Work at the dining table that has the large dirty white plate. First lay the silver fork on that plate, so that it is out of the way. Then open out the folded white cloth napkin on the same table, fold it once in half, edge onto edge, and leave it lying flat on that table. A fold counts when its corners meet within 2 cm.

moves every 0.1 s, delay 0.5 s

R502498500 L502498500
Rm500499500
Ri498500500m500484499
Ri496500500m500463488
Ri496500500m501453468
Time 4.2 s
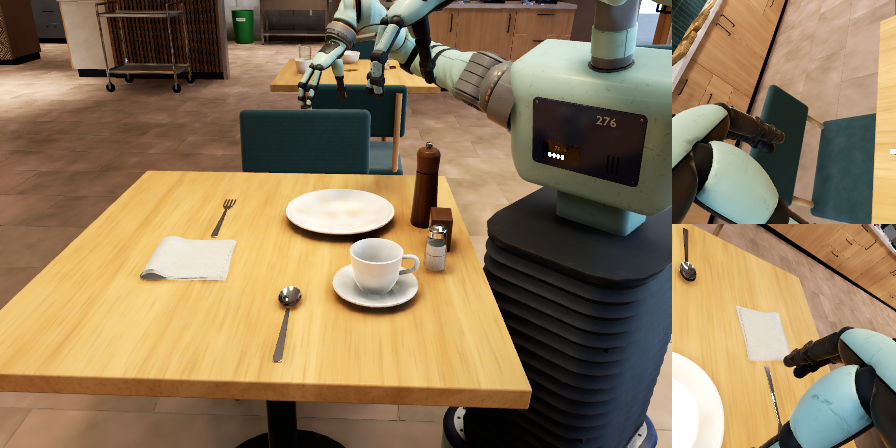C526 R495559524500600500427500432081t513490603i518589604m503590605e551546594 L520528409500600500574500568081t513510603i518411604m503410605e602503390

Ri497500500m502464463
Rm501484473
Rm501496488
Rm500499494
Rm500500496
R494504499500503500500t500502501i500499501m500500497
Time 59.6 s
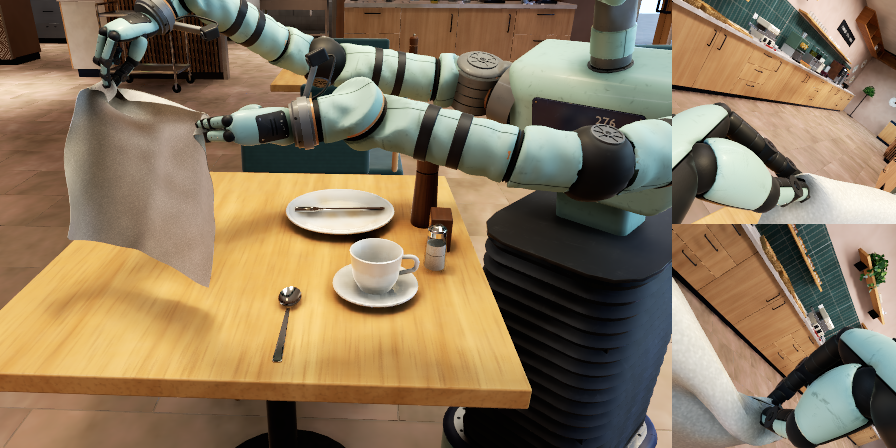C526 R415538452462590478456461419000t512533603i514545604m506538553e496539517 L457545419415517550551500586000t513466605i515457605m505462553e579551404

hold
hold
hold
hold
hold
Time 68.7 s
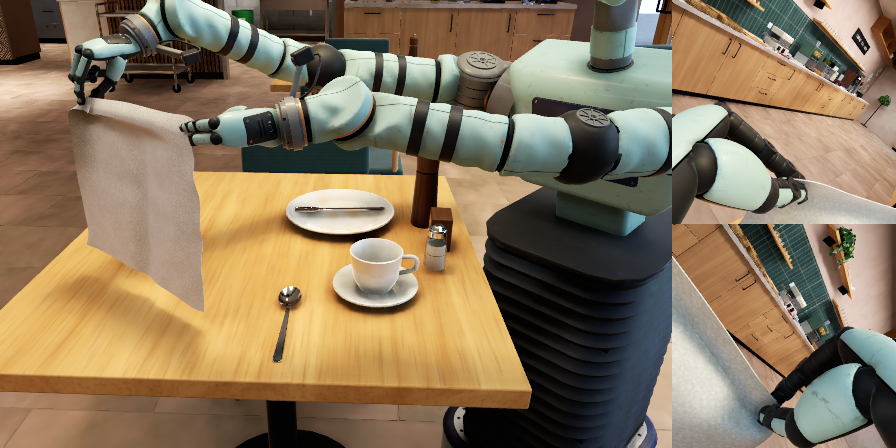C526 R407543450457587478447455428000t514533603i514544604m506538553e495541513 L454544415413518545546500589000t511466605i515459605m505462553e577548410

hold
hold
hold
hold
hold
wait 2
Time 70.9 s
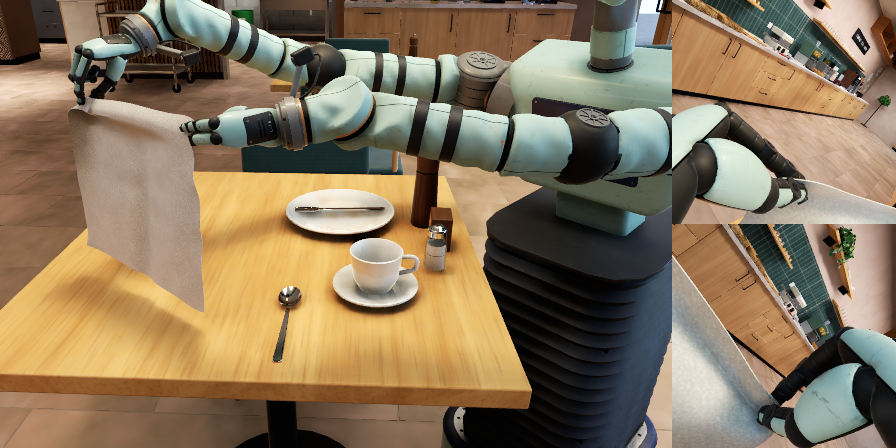C526 R407543450457587478447455428000t514533603i514544604m506538553e495541513 L454544415413518545546500589000t511466605i515459605m505462553e577548410

hold
hold
R503499501 L505499500
R504507503501500498500 L506504503499501499500
R505515506501500496500 L507509506498502497500e501501497
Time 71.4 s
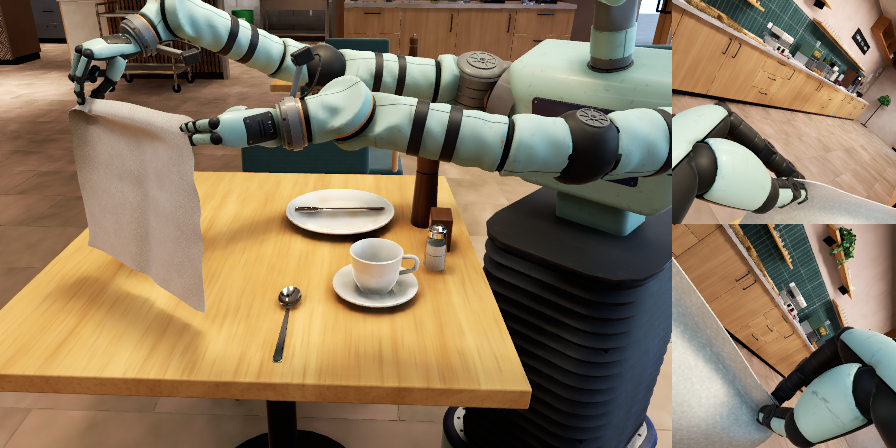C526 R407543450457587478447455428000t514533603i514544604m506538553e495541513 L454544415413518545546500589000t511466605i515459605m505462553e577548410

R507522510501500495500 L509512509497503495500
R509526514502499494500 L511514513495504494500
R511523518503499492500 L513514517492505492500
R513517521504499491500e501502515 L516511520489505491500
R515513523504498491500 L518509523488506490500
R517512525503498491500 L519510525487506489500
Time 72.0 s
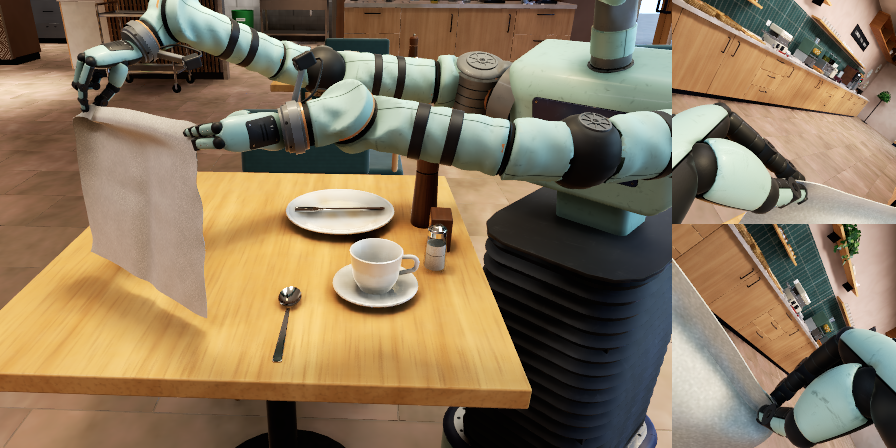C526 R408547451459589478445458428000t514533603i514544604m506538553e495543514 L455547416414520546547500588000t511466605i515459605m505462553e577548408

R518516527502498492500 L520514528486505489500
R519520529502498492500 L522519530486504489500e499498501
R520524530501497493500 L523522531488504489500e498498503
R521526530501497493500 L523524531488504489500
R521528530501497494500 L523527530489504489500
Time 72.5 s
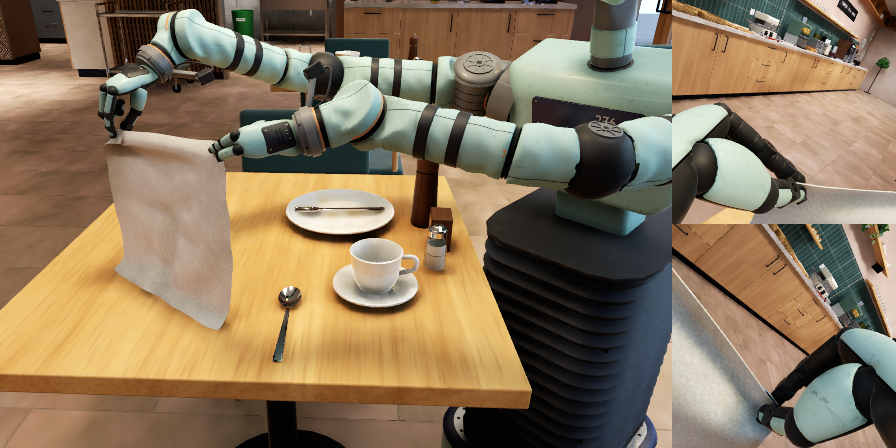C526 R413559460472595483442469425000t515533603i514544604m506538553e496547526 L461555426422540548555506583000t510465605i515458605m505462553e579550403

R520530528500497495500 L522530529490504490500
R518532526499498496500 L521531527491504492500
R518533525500498496500 L521532526493504493500e497510510
R518532525500498497500 L520533525493504493500e497510511
R517531524500498497500 L520533524493504493500e497510513
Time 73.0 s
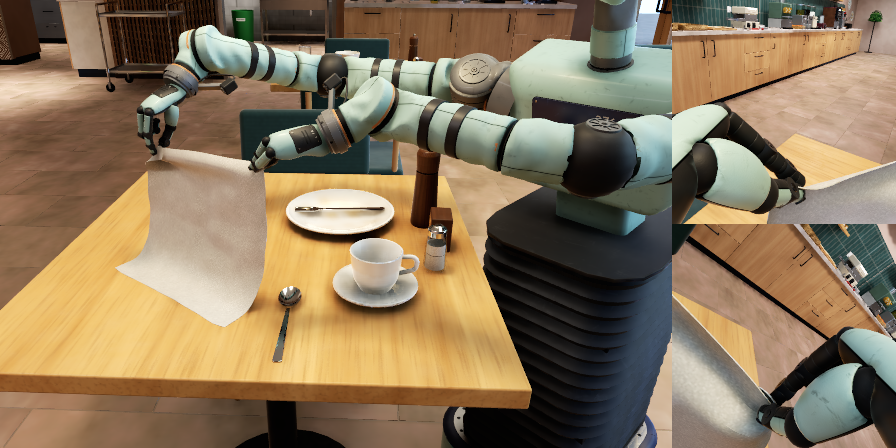C526 R423572476486598485442479422000t515533603i514544604m506538553e500550543 L472567442436565541563514577000t509465604i515458605m505462553e579550404

R515529522500498497500 L519532523494504494500e497501513
R514528520500497497500 L517532521495504495500e496492514
R514527519 L516532519495504496500e496498514
R513525518499498498500 L515530517496504496500e498509513
R510520515e505509506 L514525515497503496500e501517510
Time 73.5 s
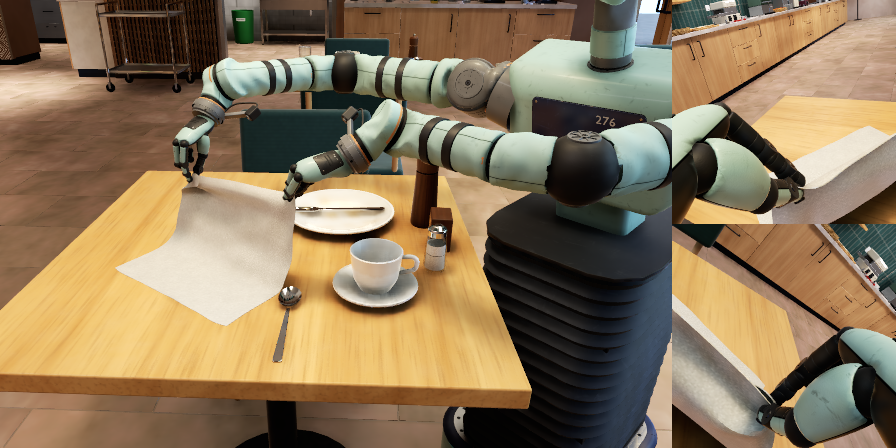C526 R433590489493598484443483419000t515533603i514544604m506538553e508550559 L482586457449579533570516569000t509464604i515458605m505462553e577555409

R508517512500499499500 L511519511498502497500e502521508
R508516511 L510517510499502498500e503524507
R508515511 L510516509499502498500e504524507
R507514510 L509515509499502498500e505523507
R506512509 L508513508e505521507
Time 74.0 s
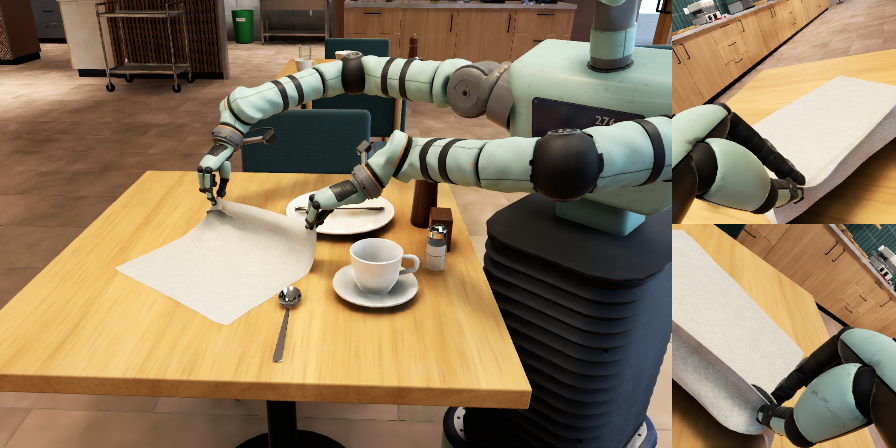C526 R441607500498598482446484417000t515533603i514544604m506538553e514554567 L491606469459586529577516562000t509464604i515458605m505462553e576558417

R504507506 L506507504500501499500e503513504
L504501500
hold
hold
R500499501 Lt506483493
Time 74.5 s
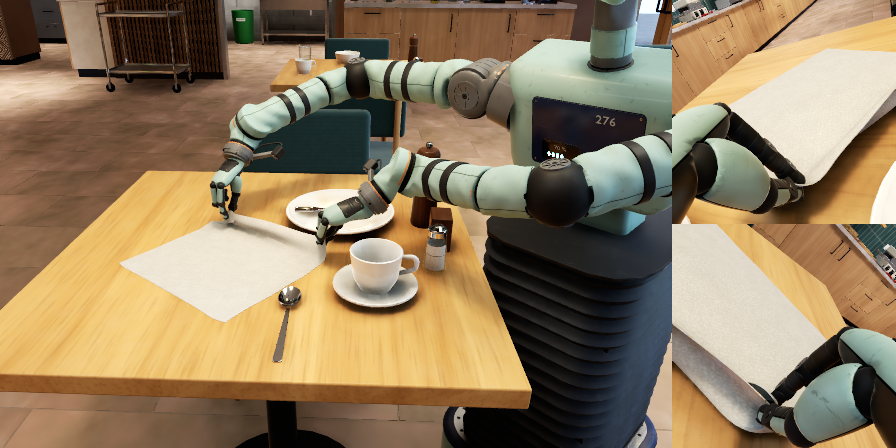C526 R444616505499598482447485417000t515533603i514544604m506538553e516556570 L494615474463588528579515559000t509464604i515458605m505462553e578568420

Rt499505498i501497498m500500502 Lt505493497i501508496m500500502
Rt498491501i499511501m500499504 Lt504511501i499489501m500501506
Rt497481501i498521501m500498507 Lt504523500i498477500m500500507
Rt497479501i498522501m500499507 Lt505524500i498476499m500500505
Rt499485500i499514500 Li499483499m500500502
Rt500493500i500505500m500501503 Lt500507500i499494500m500501503
Rt500496500
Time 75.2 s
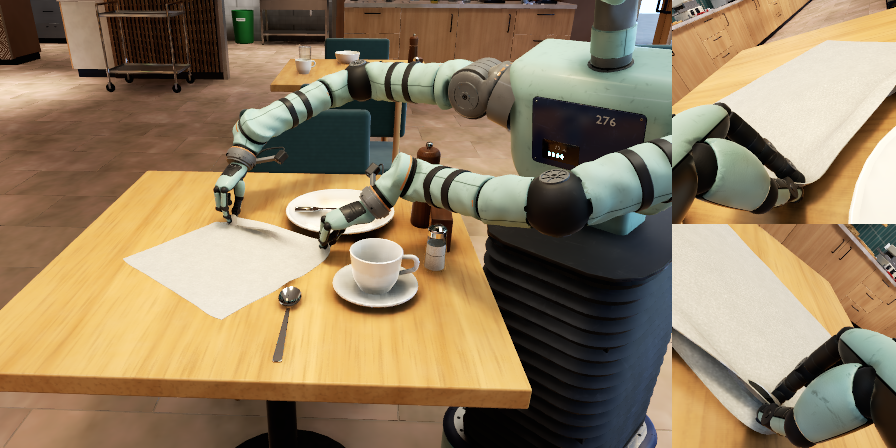C526 R445618506499598482447485417000t515533603i514544604m506538553e516557570 L495617476463589528580514559000t509464604i515457605m505462553e578572421

Lm500500502
hold
hold
Rt501499500
hold
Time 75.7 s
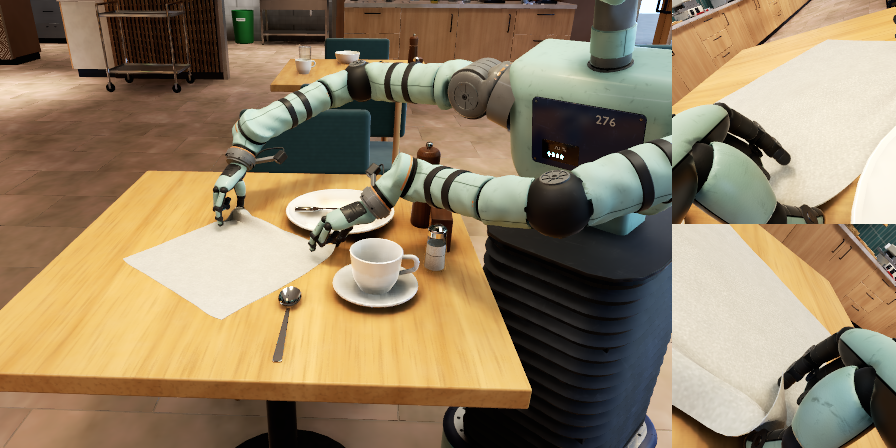C526 R445618506499598483447485417027t512512604i513567605m506536561e516558570 L496617475464589528580514559027t513488604i513433605m505463561e579572420

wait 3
L501498499
hold
hold
Rt501500500
hold
R501497501
R499495507 L504494501
R497492513500499500500 L506489501500501500500e497490498
R497489515502495500500t499500500 L504487500501504498500e495481494
R499488513503491501500 L501487500502507496500e495477493
R501489509504488501500 L499487498503509494500e496476493
R503491505505486501500 L498487498504511493500e497476493
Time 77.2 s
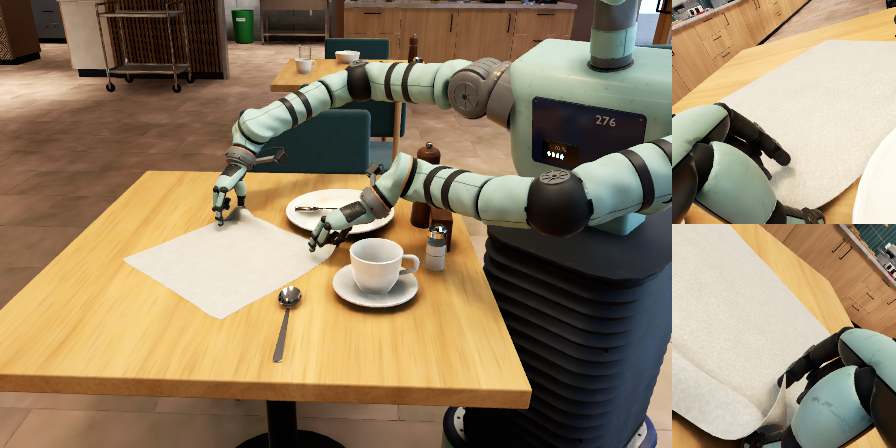C526 R445618507499598483447485417028t513511604i513567605m506537562e516558570 L496617475464589528580514559027t513488605i512433606m505463563e579572420

R504492503506485501500 L498489497504510494500e497480495
R504492503506484501500 L498491498503507496500e498487498
R504492503505484501500 L499493499501504498500
R504492502505485501500
R504492502505487501500
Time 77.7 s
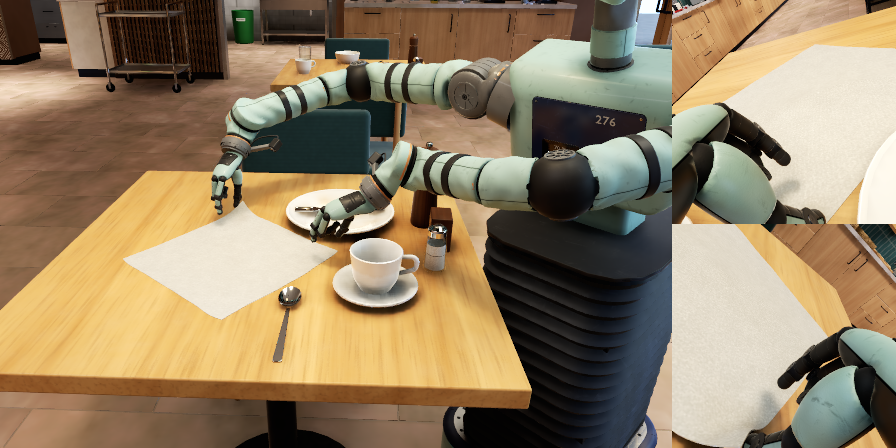C526 R443614513500599486457488410028t513511604i513567605m506537562e516558570 L496612476471590533585508551027t513488605i512433606m505463563e577562416

R504493502504490501500
R503496501502494501500
hold
R502498501
hold
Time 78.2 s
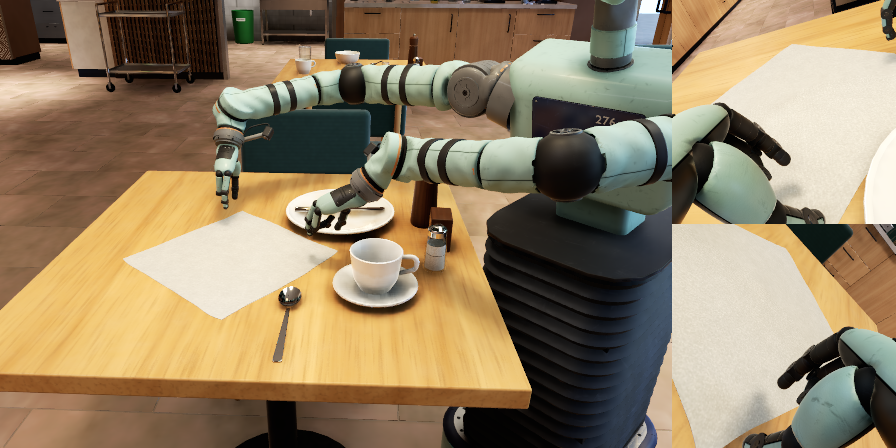C526 R444610515501600496486496401028t513511604i513567605m506537562e512558565 L495608475482590540591500542027t513488605i512433606m505463563e576555414

hold
hold
R506505499 L501506499500499500500
R509512499 L499513498499498499500
R510515499 L498517498498497499500e500516511
R509516499 L498518497498496499500e501521510
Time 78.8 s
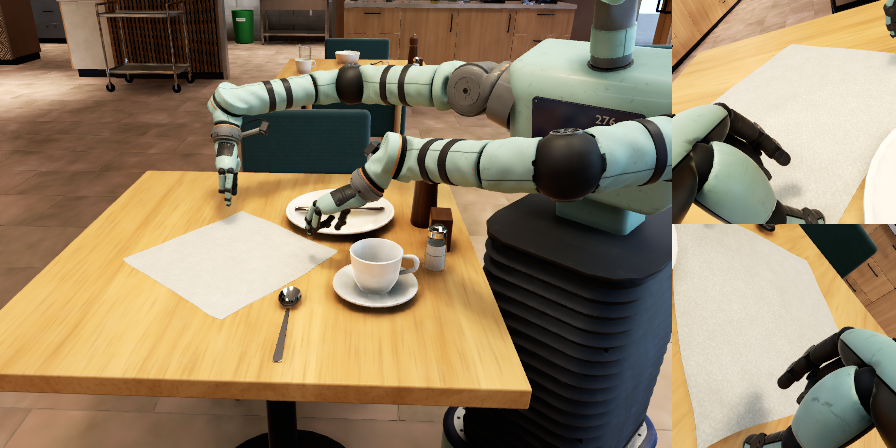C526 R445609516500600500496500400028t513511604i513567605m506537562e511558564 L495608475482590540591500542027t513488605i512433606m505463563e576555414

R507512499 L500514498e502516508
R504507499 L500508499e501509506
R503505500 L501505500e501508505
R502505500t500503500i500497500 L502505500t500497500i500503500e501510504
R502503499t500504500i500496500 L501504499t500495499i500505499e501505503
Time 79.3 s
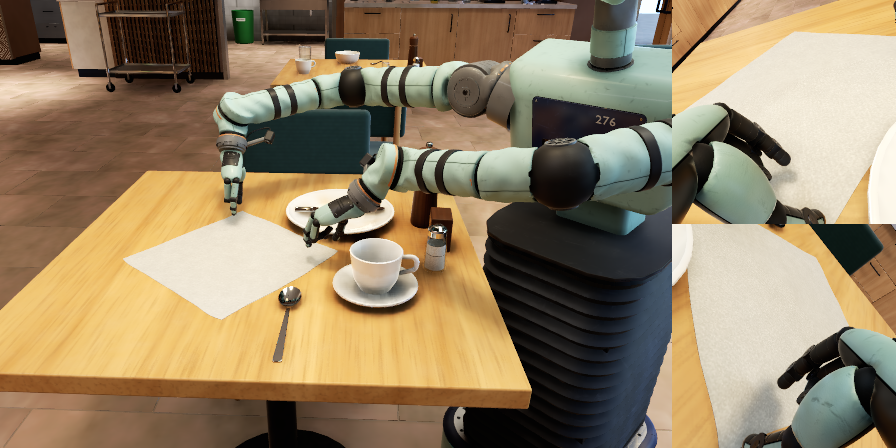C526 R448615515500600500496500400028t513511604i513567605m506537562e513560565 L494615474482591537589500545027t513488605i512433606m505463563e576559417

R502503498t501511499i501490499m500500498 L500504498t500489498i501512498m500500498e499500503
R502503497t502517497i502484497m500500497 Lt500483497i501518497m500500497
R502503497t502518497i502484497 L499504498t500484497i501516497
R502503497t502515497i502488497m500500497 Lt499487497i501513497m500500497
R502502497t501510498i501492498 L501502499t499491498i501510498m500500497
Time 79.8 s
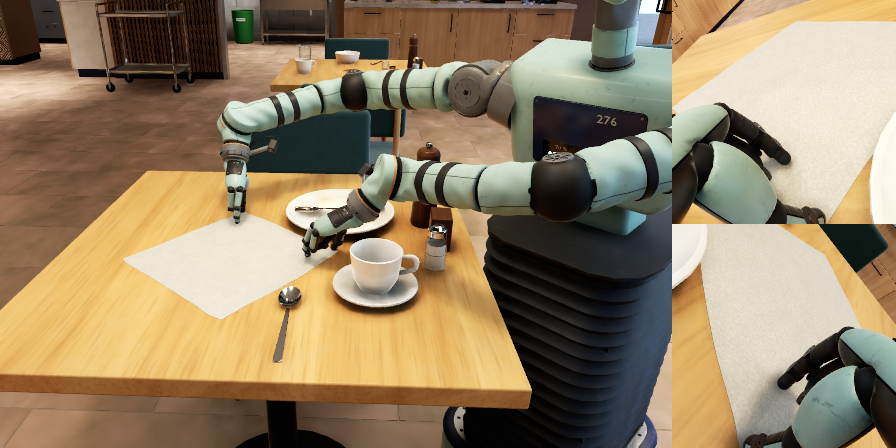C526 R449619515499600500496500400027t512512604i512566605m506537562e513563566 L494619474481591537589500546026t514487605i513433606m505463563e577565419

R503501497t501507499m500500497 L501501499t499493499
R503500497t500505499i500494499 L500501498t499494499i500506499m500500497
R503500498t500505499i500495499m500500497 Lt499494499i500506499
R502501497t500505499i500494499 L500501498t499493498m500500498
R502501497t501507499i501494499m500500498 L499501497t499492498i501507498m500500498
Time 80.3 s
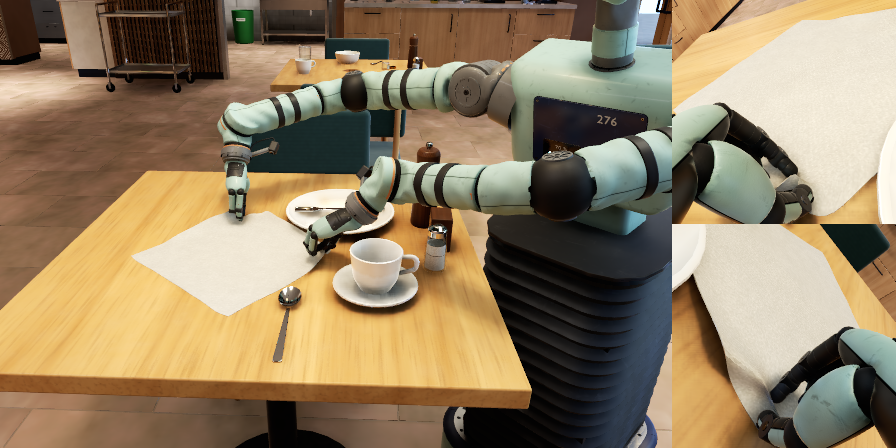C526 R449620513499600500496500400000t513530601i515549602m506537558e513563566 L493620473481591537589500546001t515470601i515450602m505463559e577565419

R503501497i501493498m500501498 Lt499491498i501507498
R503501497t501509498i501493498 L499501497499499500500i501507497m500499498
R502501496i501492497 L499501497t499490497i501508497
R502502496t501509497i502491497 L499502497t499490497i501509497
R502502497t501510497 L499502497
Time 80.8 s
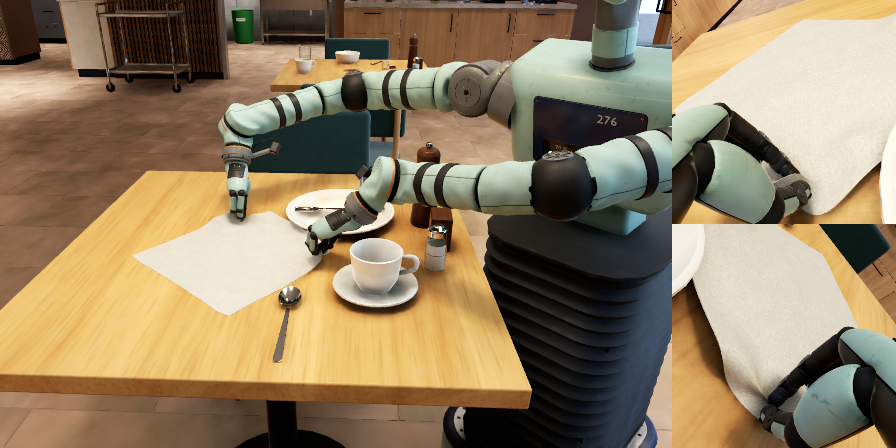C526 R450620512499600500496500400000t513533601i514545602m506537555e513563566 L493620473481591537589500546000t515468602i514455603m506463555e577565419

Lt499489496
R502502499i501490496 Li502509496
Rt501511496 Lt499488496
R501502500
Rt501511496 Li501510496
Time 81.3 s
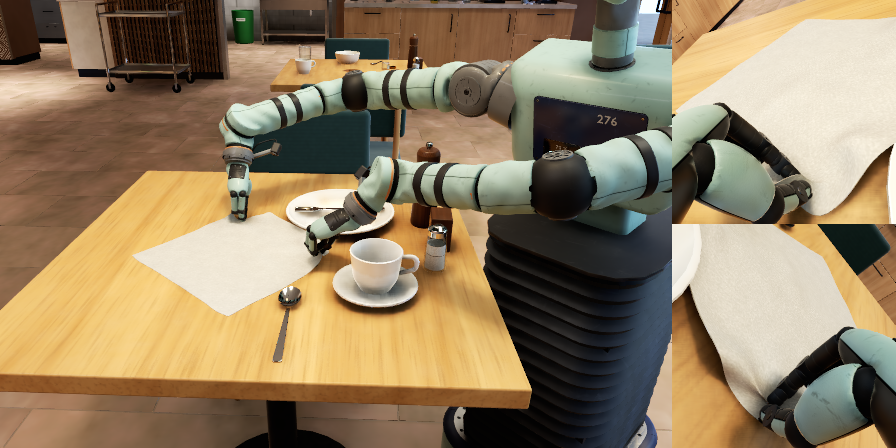C526 R451619510499600500496500400000t514533602i514545603m506538553e513563566 L492619472481591536589500546000t516468603i514455603m506462553e577564419

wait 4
R501499500 L500499499
R500495499 L500495498e498491500
R499489498i502489496 L500489497501500501500e497484498
R499483496 L500484497t499490497i502508497e499486496
R499480495t501511496 L500481497502500501500t499495499i501504499e499491496
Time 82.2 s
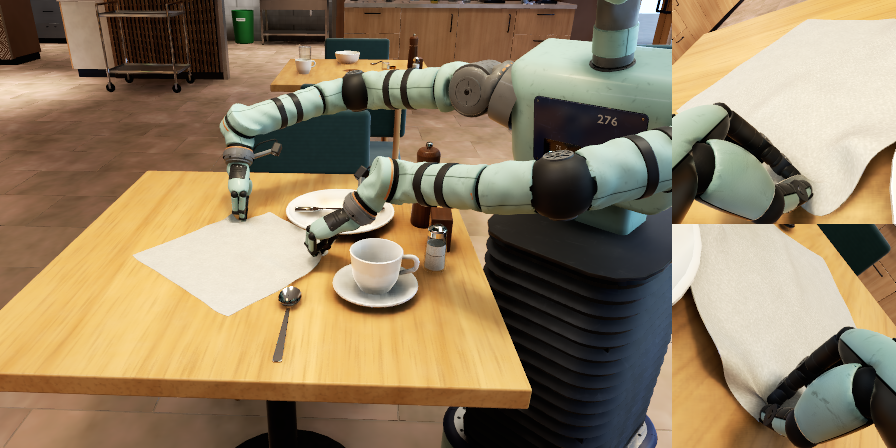C526 R451619510499600500496500400000t513534603i514545604m506538553e513563566 L492619472481591536589500546000t516468603i514455604m506462553e577564419

R498483495 L500483496502500501500t499497499i501503499e500494495
R499489497i502490495 L500489497t499496499i500504499
Rt500496502i499504502m499499509
Rt500499502i499501502
Rm500499508 Lm500500501
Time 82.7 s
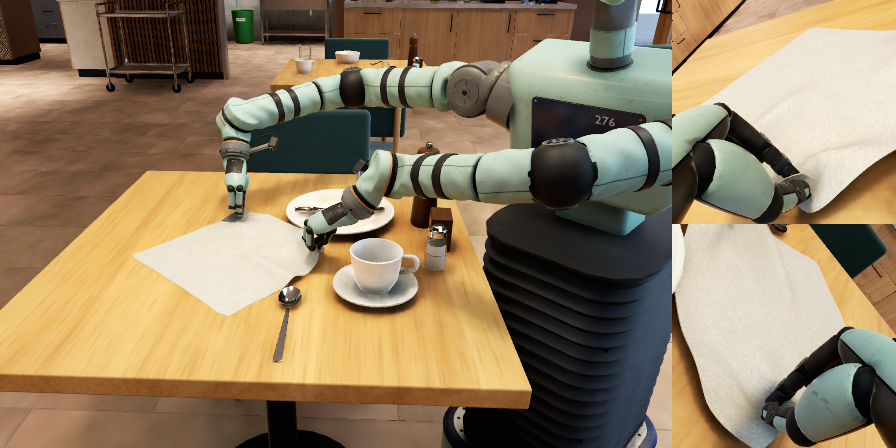C526 R450615508500600500496500400000t513536602i514543604m506538553e513560565 L491615471480591537588500547000t515467603i514455604m506462553e576559417

Rt500503501i500496500
Rt501504499i501494498m500500501
Rt501511496i502487495m500500498
R501498501500501500500t502515494i503485494m500500497
R501499502500505500500t501510496i502490496m500500498
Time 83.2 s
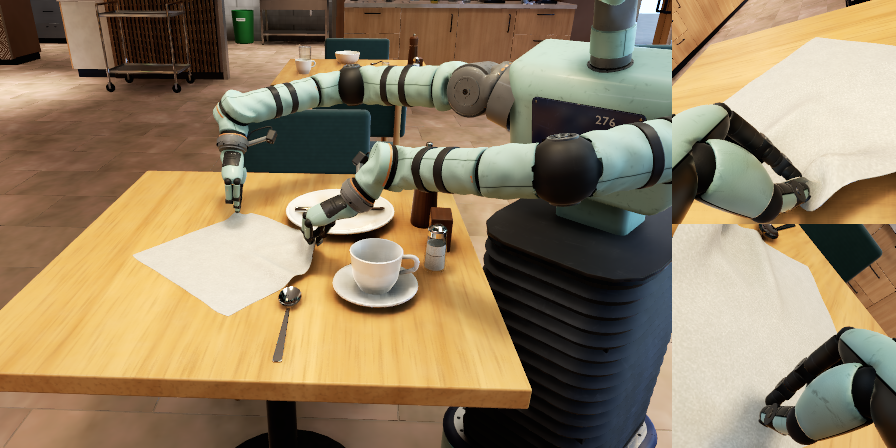C526 R449611507500600500496500400000t512534604i514546606m505537561e512559565 L491612470480590538589500547000t513467604i514455604m506462553e576557415

R501499503500510500500t501502499i501498499m500500501
R502499504500514500500t501491500i499509500m500500502
R502499505500515500500t501496500i500505501m500500502
R501499505500515500500t500492500i499509500
R501499505500515500500t500497500i499503500e503485504
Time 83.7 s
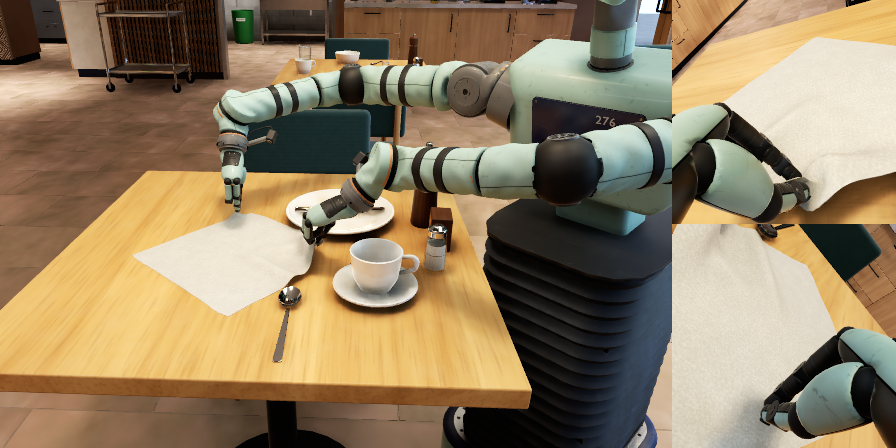C526 R449611507500600500494500400000t512536604i514543605m505536560e512559565 L491612470480590538588500547000t513467604i514455604m506462554e576557415

R501499505500515501500t500492500i499507500
R501499505500515501500t500497500i499503500
R501499505500515500500t500493500i499507500
R501498505500515500500t500498500i500502500
R501498505500515500500t500494500i500507500
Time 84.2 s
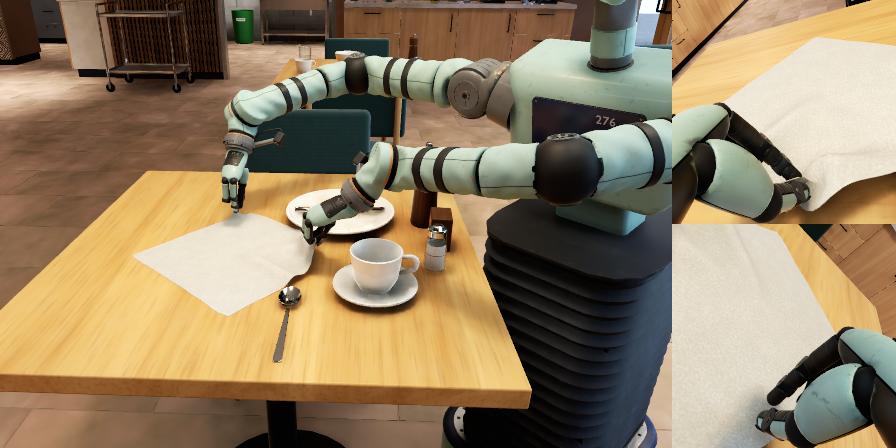C526 R449612510500600500468500405002t513529604i514550606m505536562e515553569 L491612470480590538588500547000t513467604i514455604m506462554e576557415

R502499505500514500500t500498500i500502500
R502504505500512500500t500493500i500507500
R502508505500510501500t500493500i500507500
R502510503500506501500
R502509502
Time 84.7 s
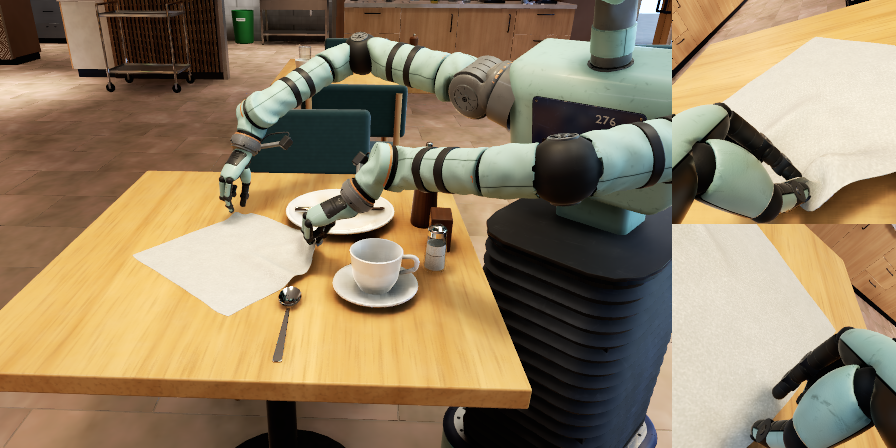C526 R448613512500600500442500418012t512522604i513557606m505536562e517542570 L491612470480590538588500547000t513467604i514455604m506462554e576557415

R502508501
R502506501t501502500i500499500
R502504500t501507499i501494499
Rt501514498i501488498m500500498 L501499500
R501503500t502518497i502483497m500500497
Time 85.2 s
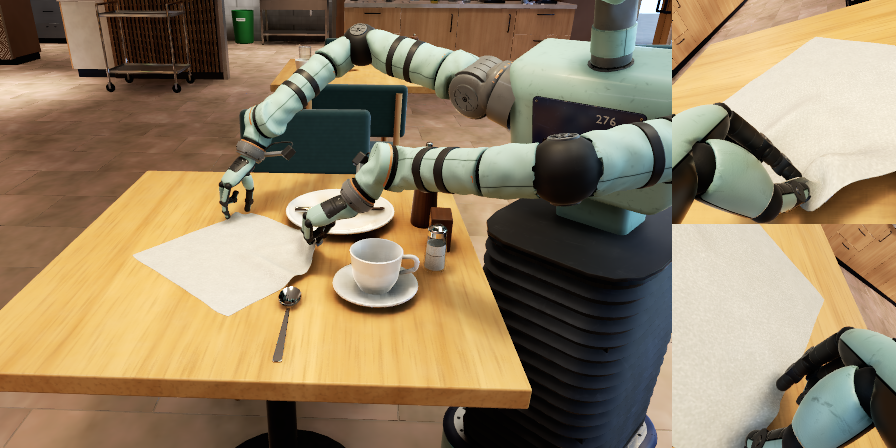C526 R448617514500600500429500430024t512514604i513566606m505536562e516537568 L491612470480590538588500547000t513467604i514455604m506462554e576557415

R500503500t502515497
Rt501511498i501490498m500500497
R501501501t501508498i501493498m500500497
R501501500t500506499i500494499
Rt500506499i500495499m500500497
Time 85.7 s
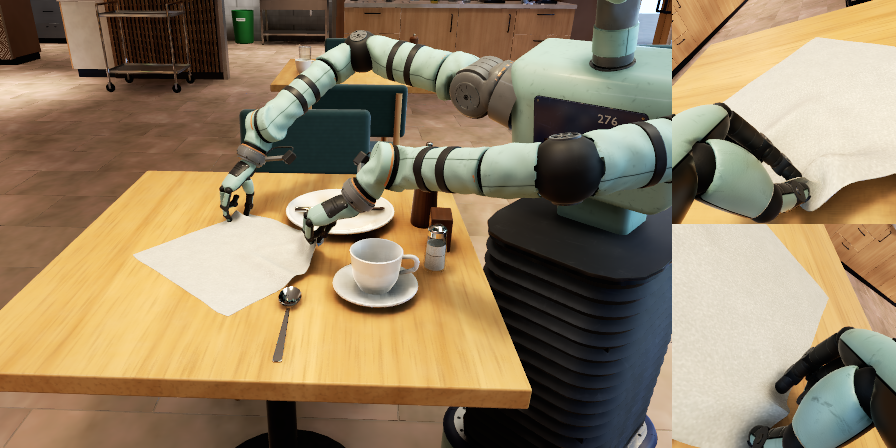C526 R448619513499600500429500430015t512521603i513559604m505536561e516541569 L491611470480590539588500547000t513467604i514455604m506462554e576557416

R501501500t500506499i500495499
R500501500t501508498i501494498m500500498
R500501499i501493498m500500498
R500501499t501509498m500501498
R500501500t501509497i501492497
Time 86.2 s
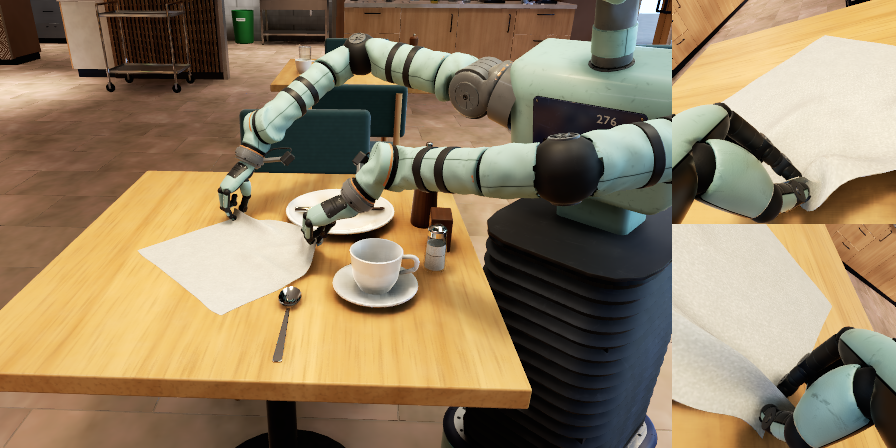C526 R447620513499600500429500430000t514533601i514546602m505536557e516542569 L491611470480590538589500547000t513467604i514455604m506462554e576557416

R500502500
R500502499t501510497i502491497
hold
R500502500
Ri501490496
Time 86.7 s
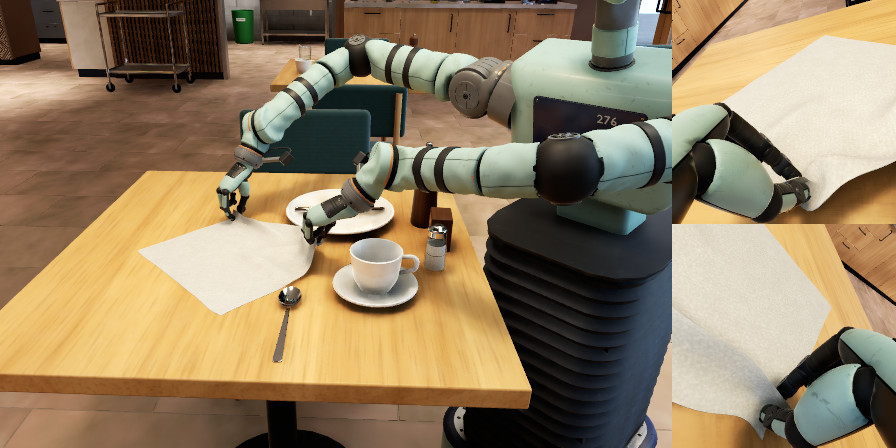C526 R447619512500600500429500430000t513534602i514546603m505537553e515544569 L491612470480590538588500547000t513467604i514455604m506462554e576557416

Rt501511496
hold
Rt501511496
hold
R501501501 L501498500
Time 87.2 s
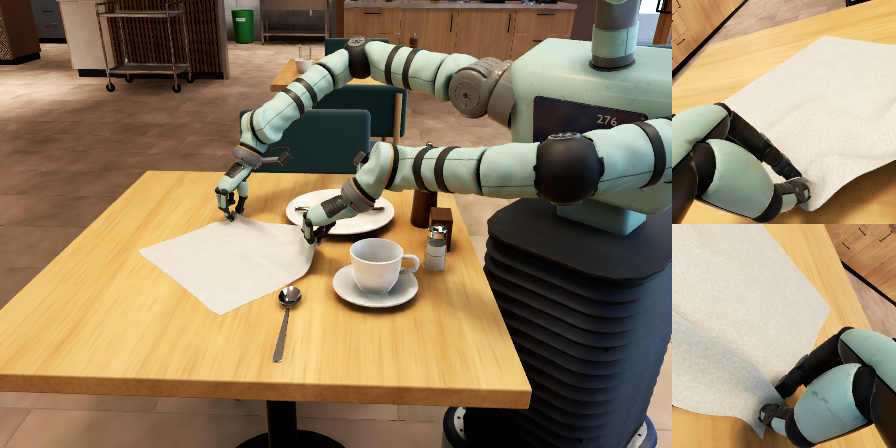C526 R446619511500600500429500430000t514534603i515546603m505537553e515545569 L491611470480590538588500547000t513467604i514455604m506462554e576557416

R501494501 L501496500
R501486501 L501493500
R502478501 L502490500501500501500
R502474501 L502486500502501501500t500495498e499488499
R501467500500499500500 L502477501503501502500e498480498
R499461500500497500500i502489496 L501467502505501502500e500480494
R498456500500497500500e503463484 L500459502507502503500e502483490
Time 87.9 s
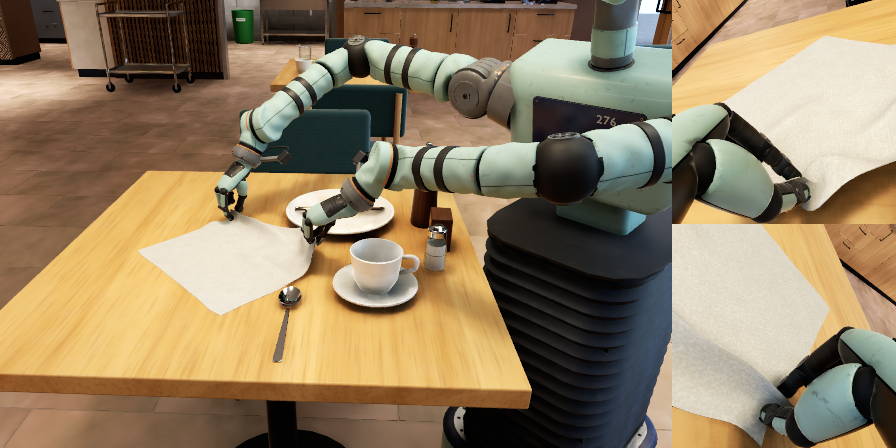C526 R446618511500600500429500430000t513534603i514546604m505537553e515544568 L491611470480590538588500547000t513467604i514455604m506462554e576557416

R499451500500497500500e507471490 L501455502508502504500e503483490
R502451503500497500500t501512496e509479497 L503456504507502503500i501505498
R504455505e510486502 L504458505506502503500
R506459506500498499500t501512495i502489495e510490504 L505459505505501503500
R507460506500498499500t501512495i502488495e509493505 L506460506505501502500
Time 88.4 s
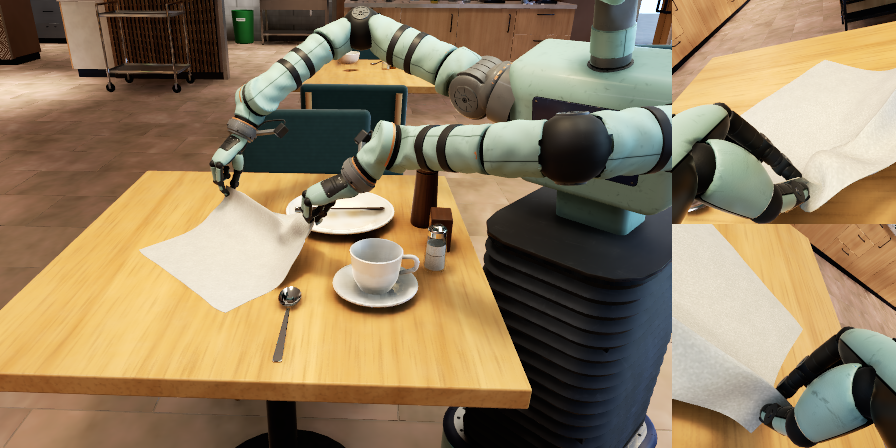C526 R444602511500600501431500428000t513534603i514546604m505537553e516528564 L490599471478587544589500545000t513467603i514455604m506462554e576549413

R507462506500498500500e508496506 L507463505504501501500
R507466505e506499506 L507466504503501502500
R506474504e503502506 L505474503
R504481503e500505504 L504481503
R503485503e498505503 L503485502501500500500
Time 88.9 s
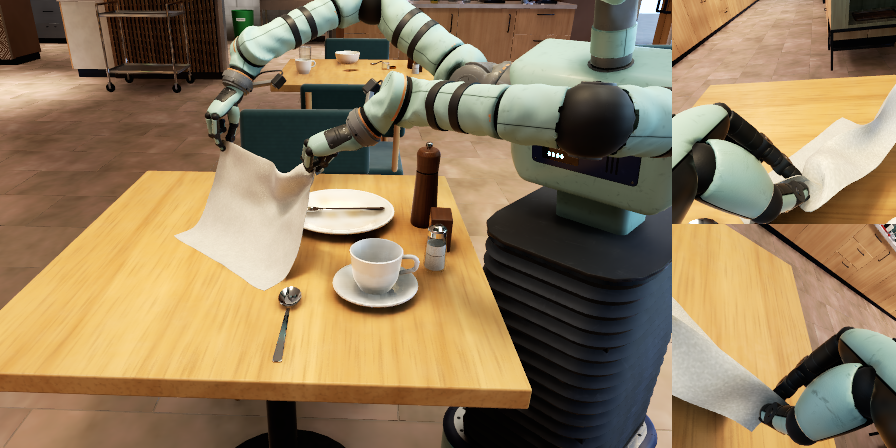C526 R445576513500600500434500425000t513535603i514546604m505537553e523513562 L492574474474579555591500543000t513467603i514455604m506462554e578537407

R503486502 L503486502
R503485502 L503485502
R504486502500499500500 L504486502
R504486502e497506502 L504486502
R503487502e497507503 L503487501
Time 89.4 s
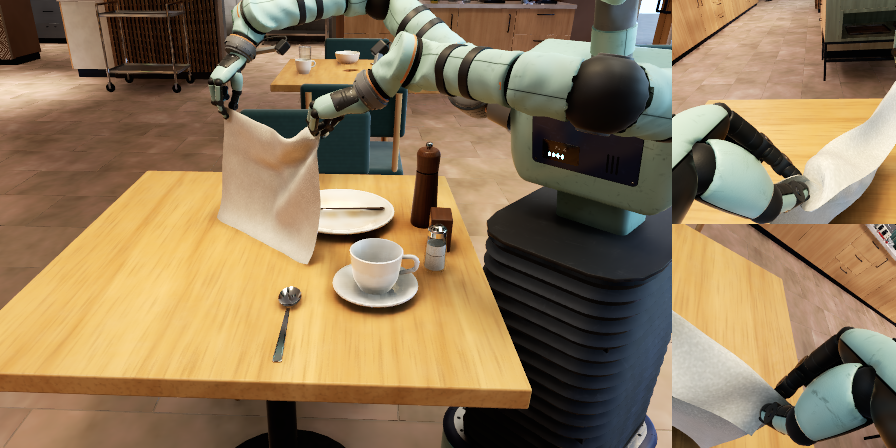C526 R447564515499600500435500424000t513535603i514546604m505537553e527512565 L493561476473577558591500542000t513467603i514455604m506462554e579531407

R502491501 L502491501
hold
hold
hold
hold
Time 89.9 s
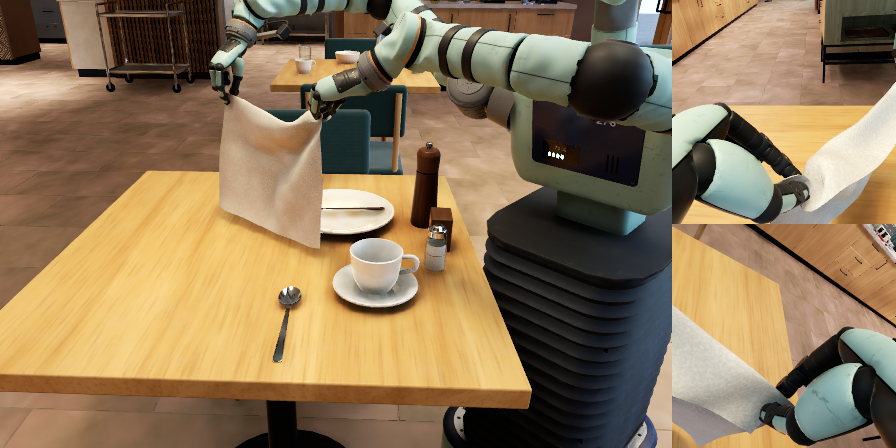C526 R448557516500600500435500424000t513535603i514546604m505537553e528512566 L494555476473577558591500542000t513467603i514455604m506462554e580527408

hold
hold
hold
hold
hold
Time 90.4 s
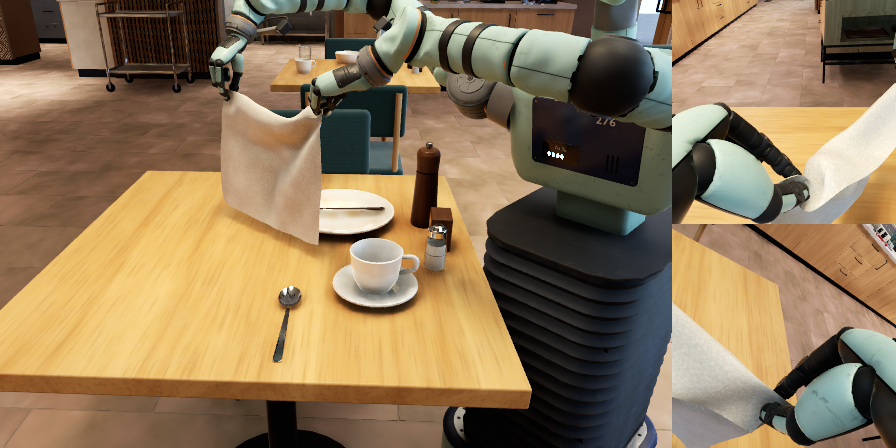C526 R448556516500600500435500424000t513535603i514545604m505537553e528513566 L494553477473577558591500542000t513467603i514455604m506462554e580526408

hold
hold
hold
hold
hold
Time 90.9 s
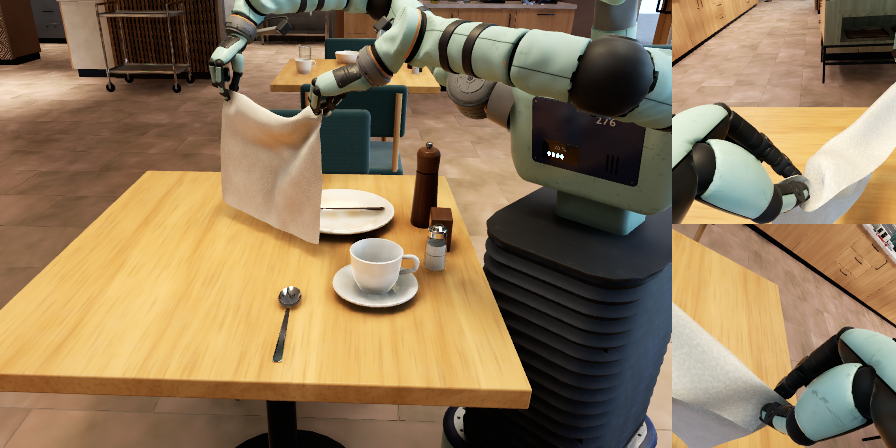C526 R448556516500600500435500424000t513535603i514545604m505537553e528513566 L494553477473577558591500542000t513467603i514455604m506462554e580526408

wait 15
R503503502 L503502501
R505508503 L505507503501500500500
R505510504 L506508505
R505510504 L506508504501500501500
R504511502e498506503 L504509502
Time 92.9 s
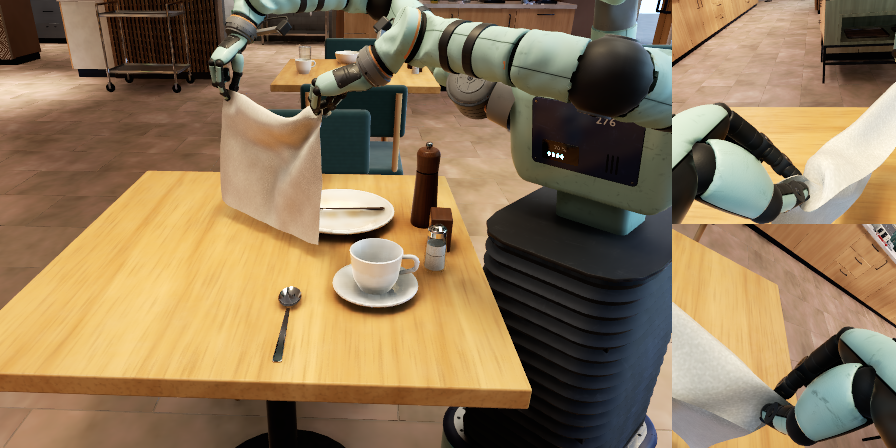C526 R448556516500600500435500424000t513535603i514545604m505537553e528513566 L494553477473577558591500542000t513467603i514455604m506462554e580526408

R502511499e495509503 L502510500
R496512493499500500500 L496511494
R490514487499500501500 L491513487501499500500
R486515483499500502500 L487515482
R485515481498500502500 L485516480501499501500
